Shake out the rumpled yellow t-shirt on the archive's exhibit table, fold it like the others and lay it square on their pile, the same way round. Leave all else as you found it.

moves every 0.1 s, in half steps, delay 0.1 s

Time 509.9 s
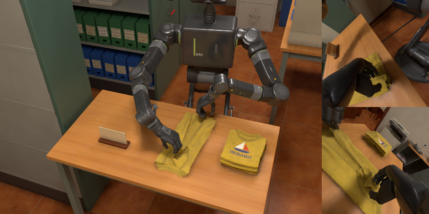C540 R496799533500600501597500477025t515527624i521567625m504567625r487567622l472570609e459751611 L546800593520598494594479472025t515473624i521433625m504434625r488432621l472431609e631773591

R492476502500512500500 L498478490501492506500
hold
L500496498
hold
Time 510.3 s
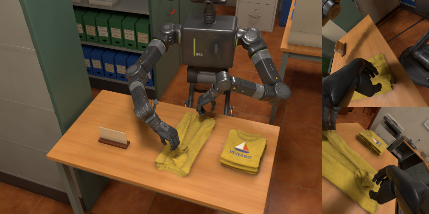C540 R495795533500600500595500470025t515527624i521567625m504567625r487567622l472570609e456751612 L545797591517598496596482476025t515473624i521433625m504434625r488432621l472431609e632772591

hold
R498496500500506500500t500496500i500504500m500504500r500505500l500504500 L500494490500494502500t500503500i500497500m500496500r500497500l500497500
R494492499502514500500t500494500i500506500m500506500r500507500l500506500 L496488474502486501500t500507500i500494500m500493500r500494500l500493500
R485488499501524498500 L491482453503476503500t500506500
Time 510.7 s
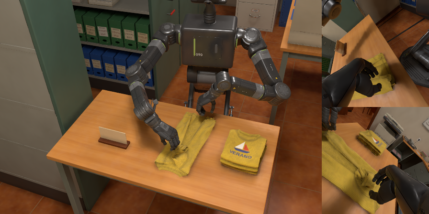C540 R495795533500600501595500468029t515525624i521569625m504569625r487569622l472572609e456751612 L545796590517599497596483478028t515474624i521432625m504432625r488431621l472429609e632771590

R481484498503532497500m500503500l500503500 L486478435503470505500
R477484497503538497500 L486474423504464509500
R480482495505542497500 L485474419504462509500
R480484493505542495500 L484476417504460509500
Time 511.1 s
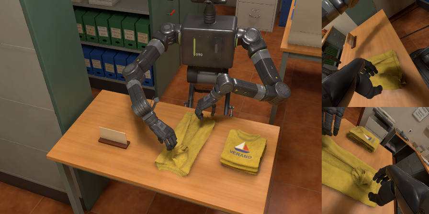C540 R491793532502600503585499448037t515521624i521573625m504573625r487574622l472576609e451751616 L542792577513599503599488498037t515479624i521427625m504427625r488426622l472424609e630769589

R480486493505542495500e477490516 L484480415506460507500
R480488493505542497500 L483482414506460509500
R480490493505544497500 L482486416504460507500
R484492492505544497500 L482490416504460507500
